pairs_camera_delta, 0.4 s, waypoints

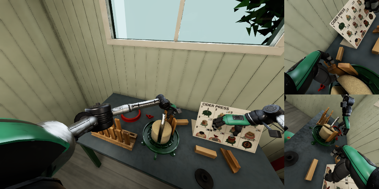R 466 215 554, 0 81 59, -86 -30 41, 65, tips 15 6 124, 21 87 126, 4 87 126, -13 87 122, -27 89 109. L 208 159 707, 4 82 57, -73 42 -55, 36, tips 15 -22 124, 24 -72 125, 6 -72 125, -10 -41 61, -21 -40 55. Base. Camera 771, 0 -81 -58

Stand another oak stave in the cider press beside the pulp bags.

R: position x=+0 y=+0 z=+0 rotation rx=+0.1 ry=+0.1 rz=+0.1 grip=-1 thumb thumb_x=+0 thumb_y=+0 thumb_z=+0 middle middle_x=+0 middle_y=+0 middle_z=+0 ring ring_x=+0 ring_y=+1 ring_z=+0 little little_x=+0 little_y=+0 little_z=+0 | L: position x=+0 y=-9 z=-6 rotation rx=-0.3 ry=-0.3 rz=+0.4 grip=+1 thumb thumb_x=+0 thumb_y=+0 thumb_z=+0 index index_x=+0 index_y=+0 index_z=+0 middle middle_x=+0 middle_y=+0 middle_z=+0 ring ring_x=+0 ring_y=+2 ring_z=+4 little little_x=+0 little_y=+0 little_z=+4 | base forward=+0 left=+0 turn_left=+0.0
